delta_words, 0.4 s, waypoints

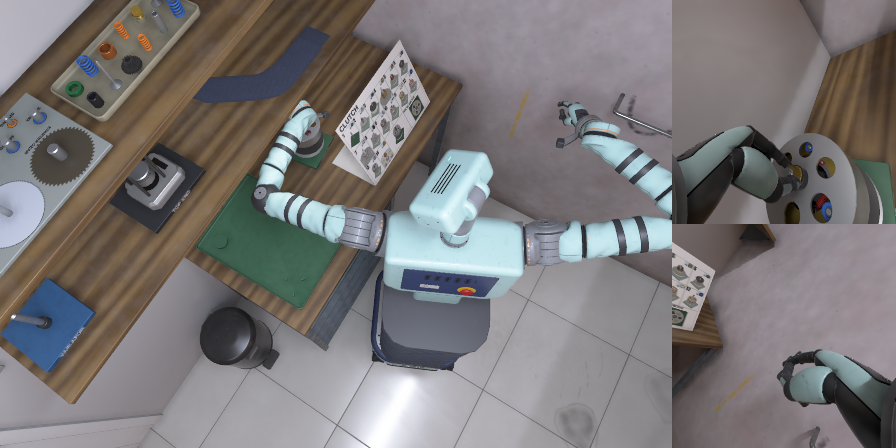R 565 1189 736, 1 97 26, 3 -26 97, 0, tips 28 65 80, 24 92 102, 4 34 54. L -237 1369 896, 0 100 0, 44 0 -90, 3, tips 12 -28 104, 13 -51 105, 5 -36 57. Base. Camera 2351, -8 93 35, 100 8 0

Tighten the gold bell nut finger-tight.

R left 1 tipaway 0t500500500i500500500m500500500 L left 1 down 2 near 1 cw 39 close 3t506468483i507533481m500500497 B500500500
